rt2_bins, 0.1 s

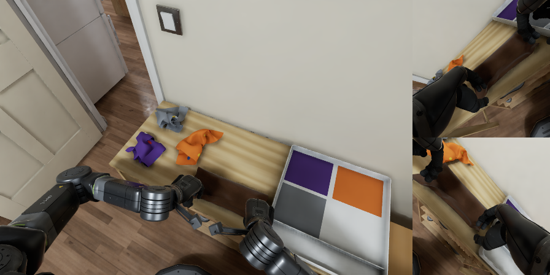R 403 -116 899, 0 0 -100, 96 26 0, 18, tips 15 30 124, 24 63 125, 6 64 125, -10 40 66, -22 39 59. L 382 71 899, 0 0 -100, -100 8 0, 19, tips 15 -30 125, 24 -64 125, 6 -64 125, -10 -40 66, -22 -39 59. Base. Camera 182 -123 1613, 50 31 -81, 47 -88 -5

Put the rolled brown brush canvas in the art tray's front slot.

0 128 128 132 128 128 128 206 128 128 128 128 128 128 128 128 128 128 128 128 128 128 128 128 128 133 128 128 128 203 128 128 128 128 128 128 128 128 128 128 128 128 128 128 128 128 128 128
